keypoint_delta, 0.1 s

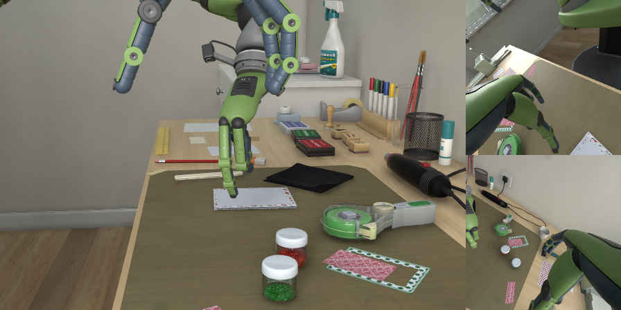R -31 50 466, 0 100 0, 100 0 9, 118, tips 15 -28 141, 23 110 144, 6 110 144. L 12 225 737, 5 99 10, 27 -11 96, 52, tips 15 6 144, 15 -88 144, 7 -34 81. Camera 303, 0 25 97, 100 0 0

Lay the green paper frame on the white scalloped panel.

R500500500500500500500500500 L521502463472502503518498488t500500500i500500500m500500499
